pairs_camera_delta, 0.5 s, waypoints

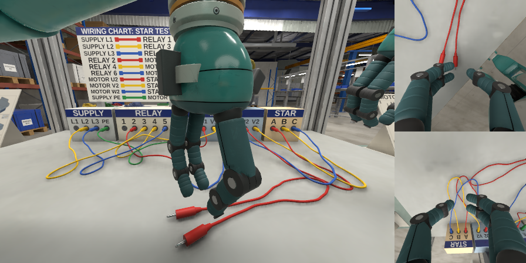R 311 -27 243, 0 88 47, -100 -1 0, 22, tips 0 -20 146, 12 19 147, -12 19 147. L 8 64 156, 0 97 25, 53 21 -82, 22, tips 0 20 145, 12 -19 147, -12 -19 147. Base. Head 0 15. Camera 184, 0 -97 -26

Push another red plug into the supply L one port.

R: position x=+0 y=+0 z=+0 grip=+1 thumb thumb_x=+0 thumb_y=-1 thumb_z=+0 index index_x=+0 index_y=+0 index_z=+0 middle middle_x=+0 middle_y=+0 middle_z=+0 | L: position x=-9 y=+16 z=+14 rotation rx=-0.2 ry=-0.1 rz=+0.2 grip=+1 thumb thumb_x=+0 thumb_y=+0 thumb_z=+0 index index_x=+0 index_y=+0 index_z=+0 middle middle_x=+0 middle_y=+1 middle_z=+0 | base forward=+0 left=+0 turn_left=+0.0
